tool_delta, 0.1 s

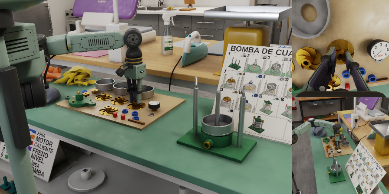R -57 453 1174, 0 100 0, 66 0 -75, 21. Base. Camera 495, -1 36 93, 100 4 0

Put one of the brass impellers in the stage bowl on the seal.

R500501494500500500494 B500500500
